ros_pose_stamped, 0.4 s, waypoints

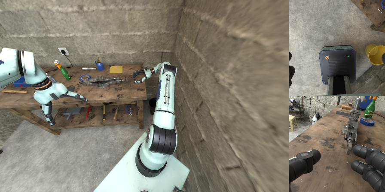R 612 -598 90, 57 76 -30, 82 -56 13, 55, tips 0 -40 177, 15 37 178, -15 37 178. L 532 -16 270, 0 0 -100, 0 -100 0, 152, tips 0 92 177, 15 -91 178, -15 -91 178. Camera 21 -60 725, 43 -50 -75, -76 -65 0
right_pose: {position: {x: 0.6122, y: -0.5984, z: 0.0902}, orientation: {x: -0.697, y: -0.408, z: -0.545, w: 0.226}}
right_gripper: {position: 0.0549}
right_thumb: {thumb_x: 0.0000, thumb_y: -0.0402, thumb_z: 0.1770}
right_index: {index_x: 0.0152, index_y: 0.0371, index_z: 0.1782}
right_middle: {middle_x: -0.0152, middle_y: 0.0371, middle_z: 0.1782}
left_pose: {position: {x: 0.5320, y: -0.0157, z: 0.2702}, orientation: {x: -1.000, y: 0.000, z: 0.000, w: 0.000}}
left_gripper: {position: 0.1523}
left_thumb: {thumb_x: 0.0000, thumb_y: 0.0921, thumb_z: 0.1765}
left_index: {index_x: 0.0152, index_y: -0.0906, index_z: 0.1780}
left_middle: {middle_x: -0.0152, middle_y: -0.0906, middle_z: 0.1780}

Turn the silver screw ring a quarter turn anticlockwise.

right_pose: {position: {x: 0.6244, y: -0.6051, z: 0.0794}, orientation: {x: -0.725, y: -0.320, z: -0.564, w: 0.234}}
right_gripper: {position: 0.0261}
right_thumb: {thumb_x: 0.0000, thumb_y: -0.0205, thumb_z: 0.1720}
right_index: {index_x: 0.0152, index_y: 0.0225, index_z: 0.1752}
right_middle: {middle_x: -0.0152, middle_y: 0.0225, middle_z: 0.1752}
left_pose: {position: {x: 0.5318, y: -0.0154, z: 0.2704}, orientation: {x: -1.000, y: 0.000, z: 0.000, w: 0.000}}
